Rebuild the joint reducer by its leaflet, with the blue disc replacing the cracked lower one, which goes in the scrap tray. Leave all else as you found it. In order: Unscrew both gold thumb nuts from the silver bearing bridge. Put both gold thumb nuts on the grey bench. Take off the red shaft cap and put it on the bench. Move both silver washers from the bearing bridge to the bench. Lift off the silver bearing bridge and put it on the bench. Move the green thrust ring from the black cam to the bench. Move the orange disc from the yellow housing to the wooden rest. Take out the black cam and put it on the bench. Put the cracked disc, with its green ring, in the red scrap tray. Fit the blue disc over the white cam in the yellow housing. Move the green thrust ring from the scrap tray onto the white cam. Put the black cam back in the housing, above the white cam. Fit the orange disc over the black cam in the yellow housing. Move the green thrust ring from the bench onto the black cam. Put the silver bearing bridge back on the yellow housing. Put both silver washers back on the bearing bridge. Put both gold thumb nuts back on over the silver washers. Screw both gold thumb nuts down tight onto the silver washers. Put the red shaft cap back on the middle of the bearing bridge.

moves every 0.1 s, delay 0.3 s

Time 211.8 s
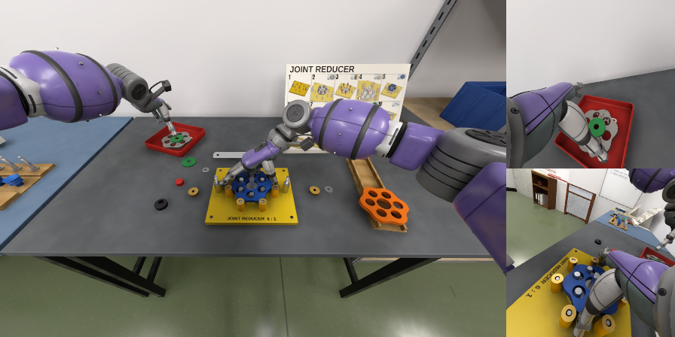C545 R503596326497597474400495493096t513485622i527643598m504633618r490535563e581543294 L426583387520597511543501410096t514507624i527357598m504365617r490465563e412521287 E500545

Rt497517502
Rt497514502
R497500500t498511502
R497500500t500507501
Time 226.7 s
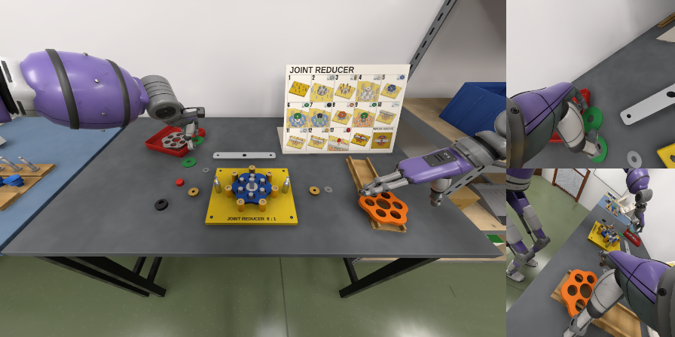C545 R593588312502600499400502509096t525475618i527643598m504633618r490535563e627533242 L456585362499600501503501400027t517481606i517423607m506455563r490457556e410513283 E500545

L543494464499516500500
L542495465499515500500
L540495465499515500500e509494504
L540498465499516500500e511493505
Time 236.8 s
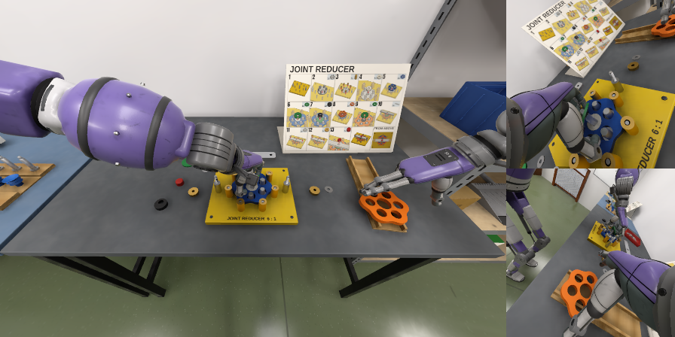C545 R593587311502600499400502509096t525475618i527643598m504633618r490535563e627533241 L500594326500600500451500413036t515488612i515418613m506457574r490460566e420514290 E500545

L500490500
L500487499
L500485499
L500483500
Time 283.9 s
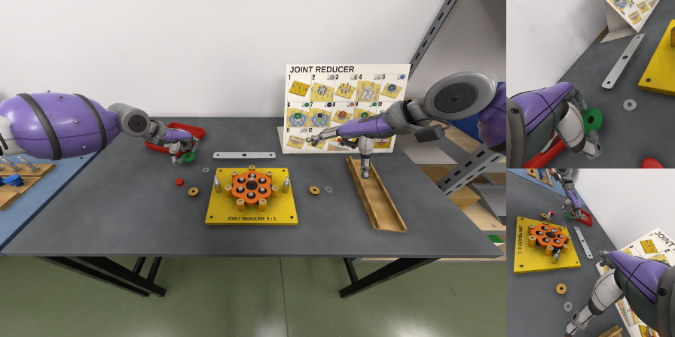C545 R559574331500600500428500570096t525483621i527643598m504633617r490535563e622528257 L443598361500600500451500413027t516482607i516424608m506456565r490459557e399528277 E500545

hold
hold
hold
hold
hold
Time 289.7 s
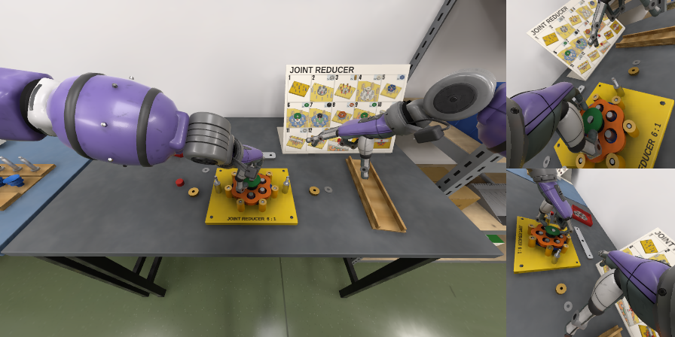C545 R559575332500600500428500570096t525483621i527643598m504633617r490535563e622528257 L500589326501600500451500413028t516482607i516424608m506455563r490457556e417517289 E500545

L500506500
L500506500e503501502
L500505500
L500504501
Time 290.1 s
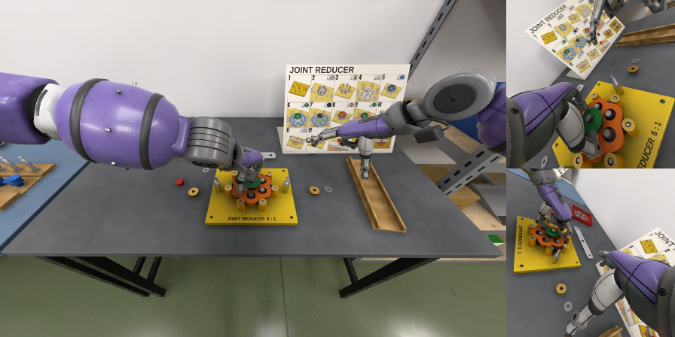C545 R559575332500600500428500570096t525483621i527643598m504633617r490535563e622528257 L500591326501600500451500413028t516482607i516424608m506455563r490457556e417519289 E500545

L500503500
L500502500
hold
L500501500
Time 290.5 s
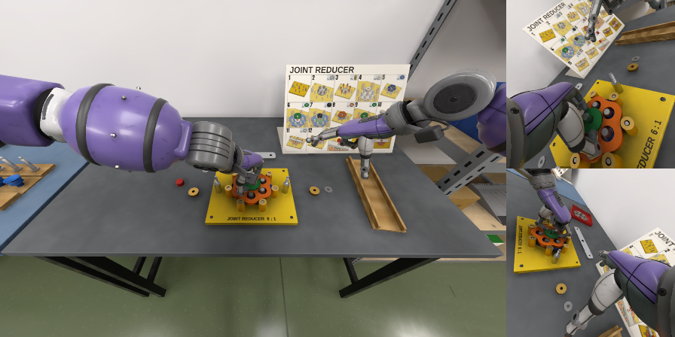C545 R559575332500600500428500570096t525483621i527643598m504633617r490535563e622528257 L500593326501600500451500413028t516482607i516424608m506455563r490457556e418519290 E500545

hold
hold
hold
L501500500t500496499i501504499
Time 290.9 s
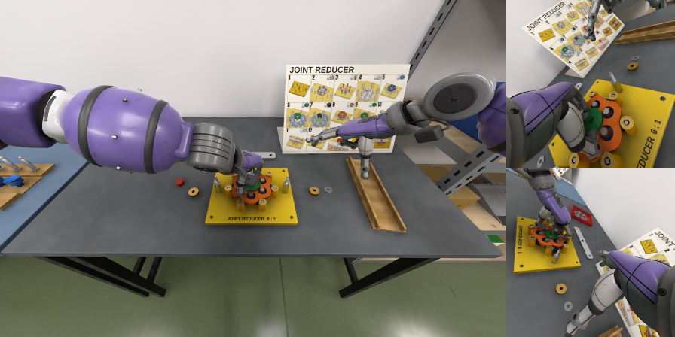C545 R559575332500600500428500570096t525483621i527643598m504633617r490535563e622528257 L500594326501600500451500413028t516482607i516424608m506455563r490457556e418520290 E500545

L501499499t500499500i500501500
L500498499t500501500i500499500
L500498500t500502500
L500498500i500498500
Lt499505504i499495504m500501504r500501504
L500499500i499496504m500500506r500501505
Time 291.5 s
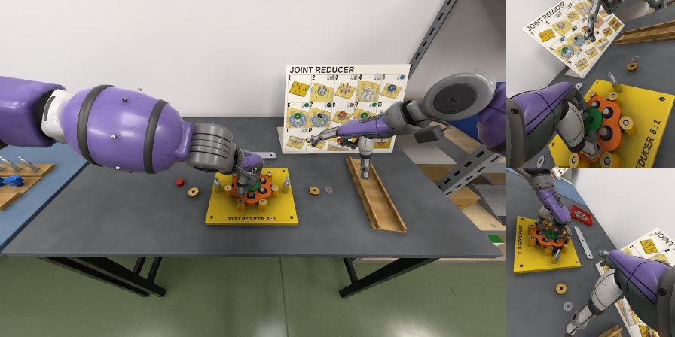C545 R559575332500600500428500570096t525483621i527643598m504633617r490535563e622528257 L500593326501600500451500413029t516482607i516423608m506455563r490457556e418519290 E500545

L500498500m500500506r500501505
L500494500m500500506r500501505
L500489500m500501505r500501505
L500477500r500501504
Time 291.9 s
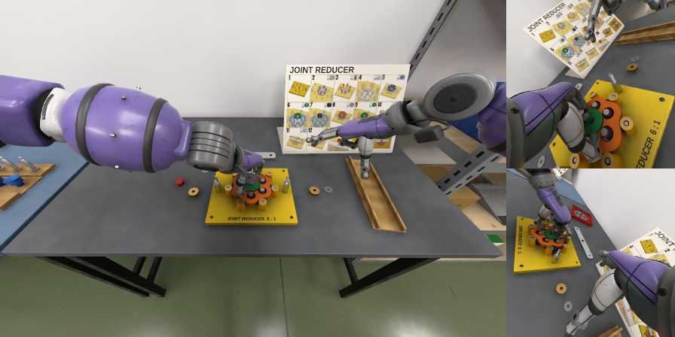C545 R559575332500600500428500570096t525483621i527643598m504633617r490535563e622528257 L500592326501600500451500413036t515487611i515418612m506455569r490459561e418519289 E500545

L500467500m500501502e499478494
L500470499e499480494
L500479499e498486495
L499491500
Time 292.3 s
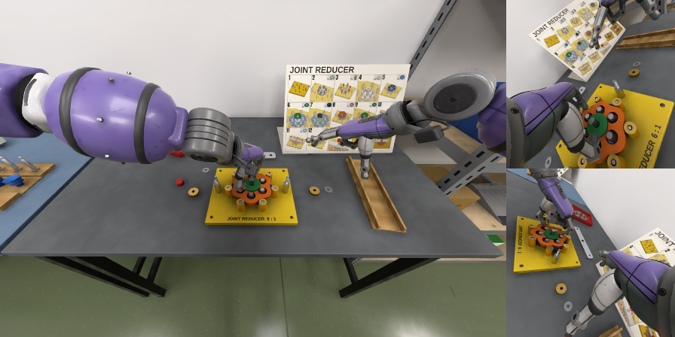C545 R559575332500600500428500570096t525483621i527643598m504633617r490535563e622528257 L500584326501600500451500413035t515487611i515419612m506456574r490460566e417513288 E500545

hold
L500500501
hold
hold
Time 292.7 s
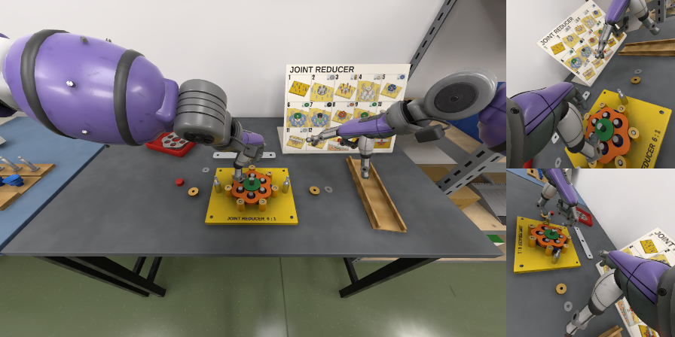C545 R559574331500600500428500570096t525483621i527643598m504633617r490535563e622528257 L500578326501600500451500413035t515487611i515419612m506457574r490460566e416509286 E500545

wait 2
Rt490505502i498474522m502477508r500505501
Ri497467525
Rr500504502
Rm500491501r500502502
Ri499492503m500495500
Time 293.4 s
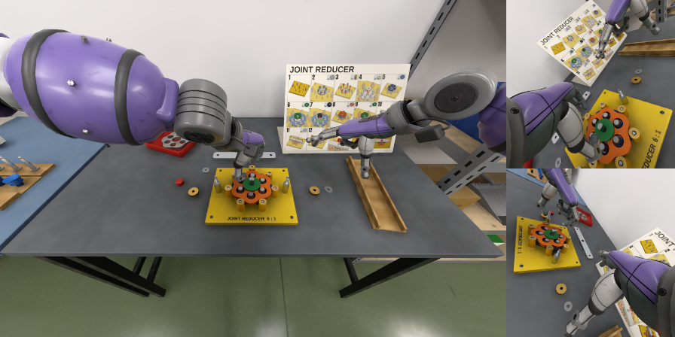C545 R559574331500600500428500570096t520485622i526631610m505621622r490537564e622528257 L500578326501600500451500413035t515487611i515419612m506457574r490460566e416509286 E500545

hold
hold
hold
Ri500499501
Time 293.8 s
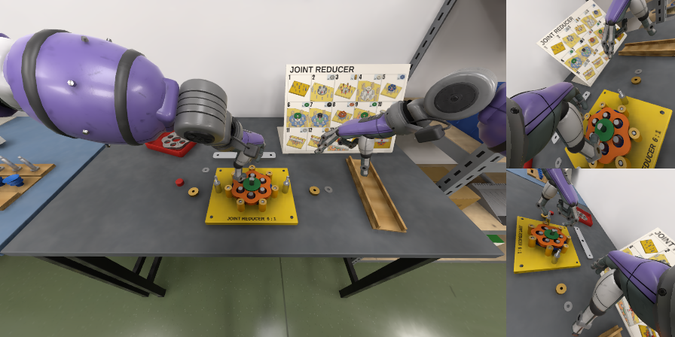C545 R559574331500600500428500570096t515488623i523606624m506606625r490540566e622528257 L500578326501600500451500413035t515487611i515419612m506457574r490460566e416509286 E500545

R497501502500501500500t500505501i500489501m500494500 L497499500
R492502505500503500500t500511501i500484501m500488500 L493498500500501500500
R483504511500506499500t500511501i500486500m500487500 L484498502500502500500
R472508517500510499500t500513500i500489500m500487500 L472498504500504501500
R461511522500513500500t500512500m500487500e480496533 L461497504500506500500
R452513526501516500500t500513500i500494500m500488500 L453498505500507500500
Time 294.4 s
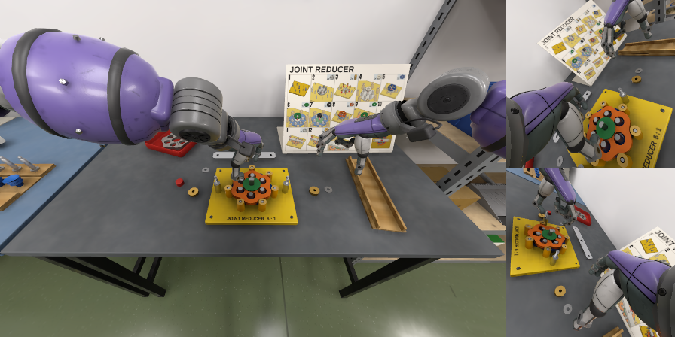C545 R555575334500600500432500573081t515497624i523591625m506596625r490540566e620528260 L496577326500600500450500414035t515487611i515419612m506457574r490460566e413510285 E500545

R448513529501518500500t500506500i500495500m500495500 L449498505500507500500e465504468
R448513529501518500500t500504500m500497500 L448499506500507500500
R451511529501517500500t500503500m500498500 L449499507500507500500
R452511529501517500500t500513499i500494500m500493499r500500498e448503538 L448500507500507501500
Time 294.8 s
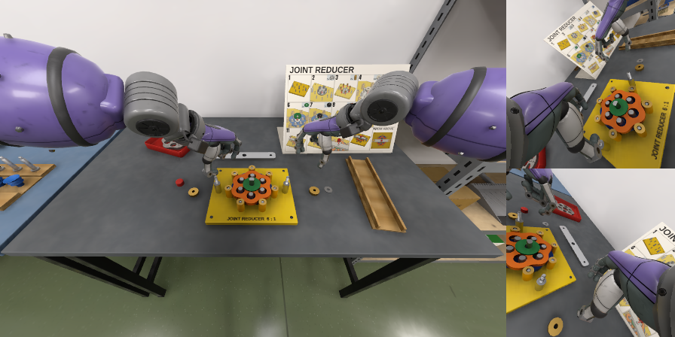C545 R536581344500600499450501587056t515511624i523583625m506582625r490540566e607527277 L478576328500600500441500419035t515487611i515419612m506457574r490460566e399512273 E500545

R450512529501518500500t500502500i500499500m500499500r500500501e445504533 L451500507500506501500
R448512529501519500500t500498500r500500501e436506531 L455499506500506501500
R450513527501518499500 L465499505500505500500
R457512523501515499500t500497500 L478499503500503500500
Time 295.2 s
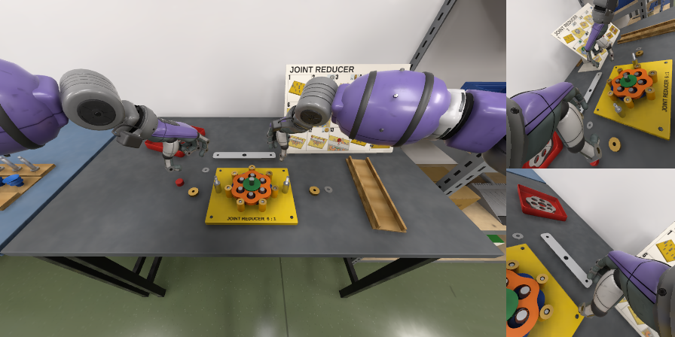C545 R515586356500600499474501596044t515519624i523578625m506577625r490540565e586529293 L456576330500600500434500425035t515487611i515419612m506457574r490460566e388517260 E500545

R468509518501511500500 L489499501500502501500
R480507512501507500500 L496500500
R491504506
R496501502
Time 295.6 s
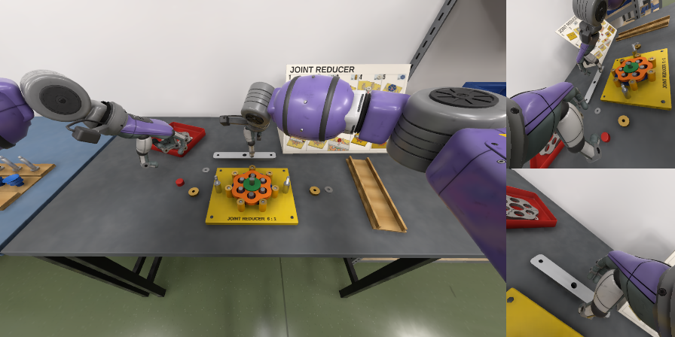C545 R496591366500600499496501600052t515513624i523580625m506580625r490540566e560533301 L445575331500600501430500429035t515487611i515419612m506457574r490460566e385519255 E500545

R499500501
hold
hold
hold
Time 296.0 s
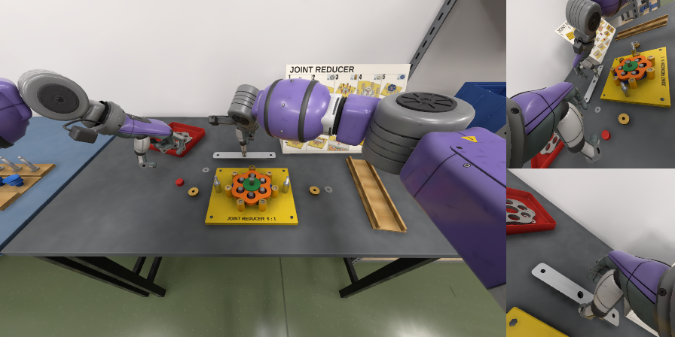C545 R493592368501600500498500600052t515513624i523580625m506580625r490540566e556534301 L445576331499600500430500429035t515487611i515419612m506457574r490460566e385519255 E500545

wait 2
R499505500
R499510500
R499517501
R500520501500501500500e497508499
R500517501e496506500
R499511500
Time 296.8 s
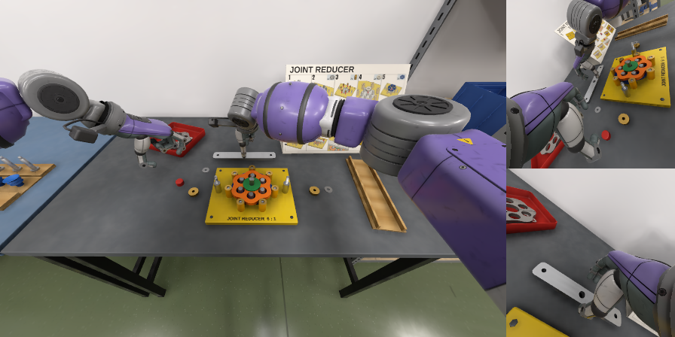C545 R493595368501600500498500600052t515513624i523580625m506580625r490540566e555536301 L445576331499600500430500429035t515487611i515419612m506457574r490460566e385519255 E500545

R500507500
R500504500
hold
Ri501501500 L500500500
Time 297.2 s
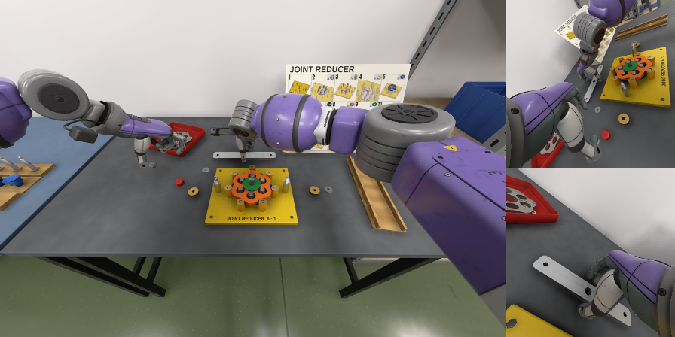C545 R493601368501600500499500600052t515513624i523580625m506580625r490540566e554538301 L445575331499600500430500429035t515487611i515419612m506457574r490460566e385519255 E500545

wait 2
Rt500503500i500498500m500498500
Rt500505500i500495500m500495500
hold
Rt500505500i500495500m500496500
Rt500505500i500495500m500496500
Ri500495500m500496500
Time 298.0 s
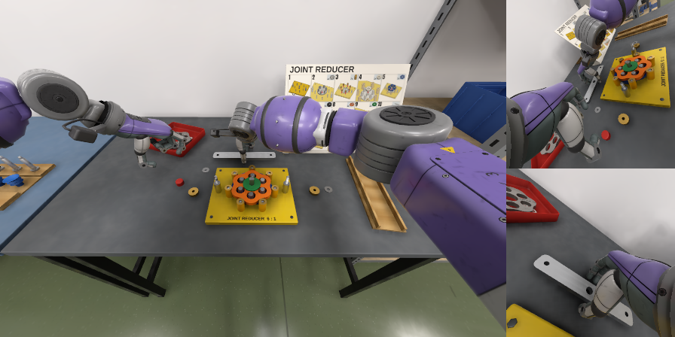C545 R493601368500600500499500600048t515514624i524578625m506577625r490540566e554538301 L445575331499600500430500429035t515487611i515419612m506457574r490460566e385519255 E500545

Rt500505500i500495500m500496500
Rt500505500i500495500m500496500
Rt500505500i500495500m500496500
R501501501t500505500i500495500m500501500
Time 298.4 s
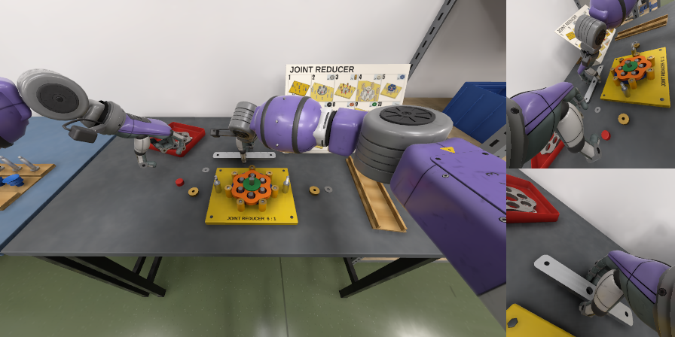C545 R493601368500600500499500600040t515517624i524572625m506572625r490540566e554538301 L445575331499600500430500429035t515487611i515419612m506457574r490460566e385519255 E500545

Rt500506500i500498500m500501500
R500499500t500506500i499501500
R500497499t500506499i499497499m500498499
R500495500t501516496i498490498m500492498r500500497
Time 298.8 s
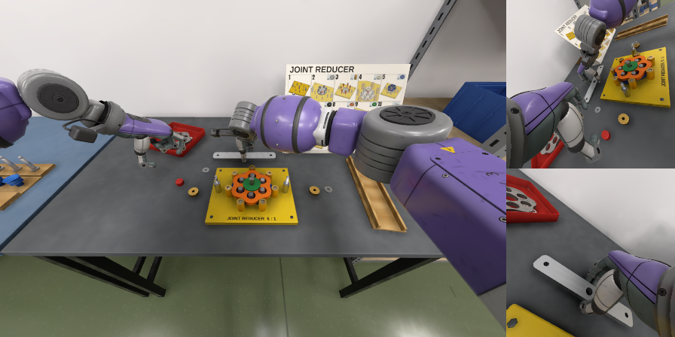C545 R493601368500600500499500600034t515520625i524568625m506570625r490540566e554538301 L445575331499600500430500429035t515487611i515419612m506457574r490460566e385519255 E500545

R500492500t502526492i498483496m500487496
R500486500t503529490i498482495m500486495r500500497
R500481500t503530490i498481494m499485495r500500497
R500480500t504531489r500500497
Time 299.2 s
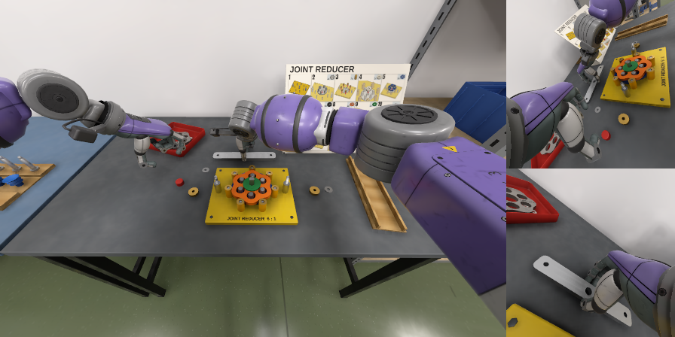C545 R493600368501600500499500600029t515524624i523568626m506569625r490540565e555538301 L445575331499600500430500429035t515487611i515419612m506457574r490460566e385519255 E500545

R500484500m499486495r500500497
R500492500r500500497
R500497500
Rr500501497
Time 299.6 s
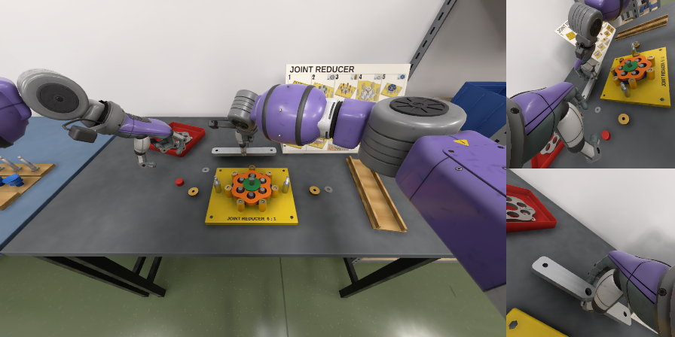C545 R493593368500600500499500600028t515524624i524567626m506567625r490540561e556534301 L445575331499600500430500429035t515487611i515419612m506457574r490460566e385519255 E500545

hold
hold
Rr500501499
R500499500
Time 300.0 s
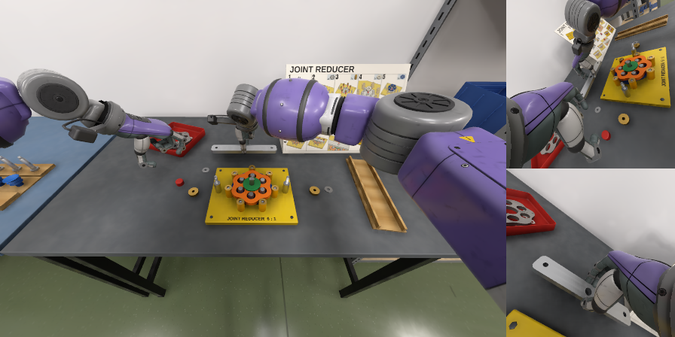C545 R493591368501600500499500600028t515524624i524567626m506567625r490541557e556534301 L445575331499600500430500429035t515487611i515419612m506457574r490460566e385519255 E500545

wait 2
R500495498
R501490495
R501482492e508488499
R502477488e510485499
R503474482e514484498
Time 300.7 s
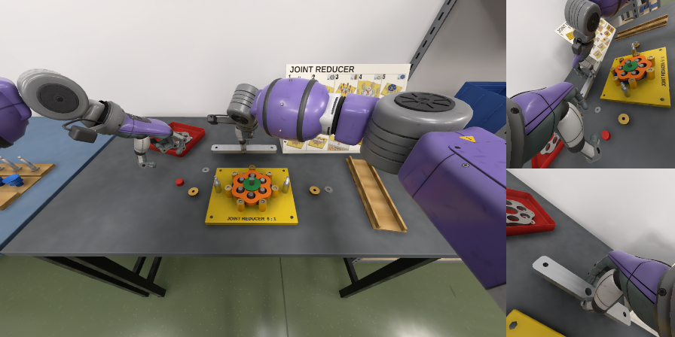C545 R493590367500600500499500600028t515524624i524567626m506567625r490542556e557533301 L445575331499600500430500429035t515487611i515419612m506457574r490460566e385519255 E500545

R505475477e517484497
R505480470e519486496
R504489464500501499500e517491496
R506495459e519492495
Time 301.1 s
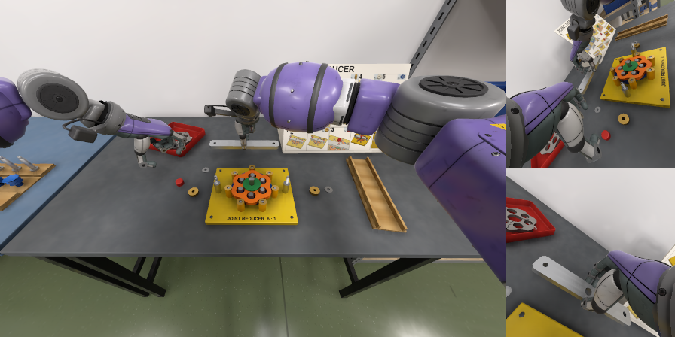C545 R494579360500600501499499600028t515524624i524567626m506567625r490542556e562526300 L445575331500600500430500429035t515487611i515419612m506457574r490460566e385519255 E500545

R507500458e518495495
R508502457499501499500e517497495
R507502461e510499497
R505503467e507500498
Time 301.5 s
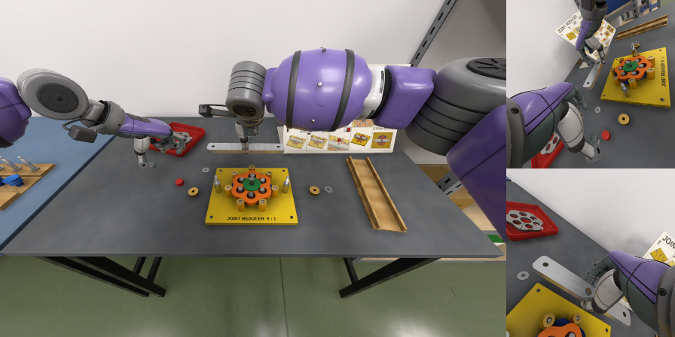C545 R497577346501600501500499600028t515524624i524567626m506567625r490542556e571523298 L445575331500600500430500429035t515487611i515419612m506457574r490460566e385519255 E500545

R504504473e505500498 Le500498499
R502502482
R501503490
hold
